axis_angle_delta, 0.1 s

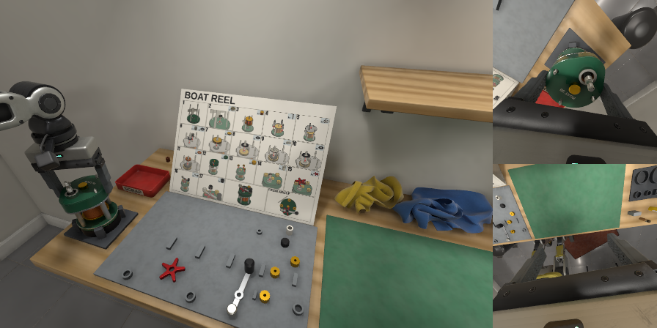R 370 -330 362, 0 0 -100, 0 -100 0, 110. L 443 472 117, 0 0 -100, -37 93 0, 91. Base. Head 13 36. Camera 125 19 481, 79 18 -58, 23 -97 0

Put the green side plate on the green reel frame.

right position: 0.0 0.0 0.0
left position: 0.0 0.1 -0.1; rotation: 0.48 0.61 0.63 0.1; gripper: 10.5
base: 0.0 0.0 0.0
